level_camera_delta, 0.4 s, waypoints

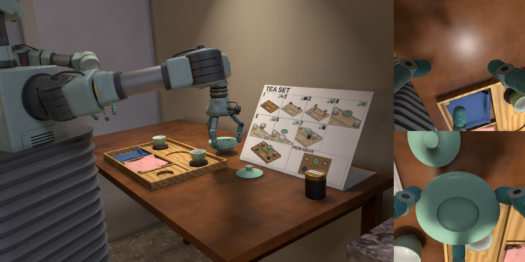R 61 329 1162, 0 100 0, -100 0 -7, 92, tips 0 -56 147, 47 26 147, -45 25 147. L -423 284 1532, 14 98 10, 64 -17 75, 75, tips 0 45 146, 39 -23 146, -39 -23 146. Base. Camera 442, -2 24 97, 100 7 0

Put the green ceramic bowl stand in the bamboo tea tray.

R388499614500500500485t500513499i485490498m515491498 L500500500500500500501t500500500i500500500m499500500 B500500500
